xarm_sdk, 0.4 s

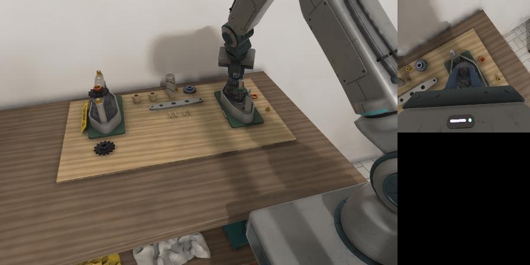R 696 42 125, 45 -23 -86, -45 -89 0, 25. Base. Camera -132 403 613, 74 -20 -64, -27 -96 -1
arm.set_servo_cartesian([696.0, 41.7, 125.3, -180.0, -30.2, -27.0])
arm.set_gripper_position(195)
base.move(0.0, 0.0, 0.0)

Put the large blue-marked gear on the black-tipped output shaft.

arm.set_servo_cartesian([696.1, 41.8, 124.2, -180.0, -30.2, -27.0])
arm.set_gripper_position(317)
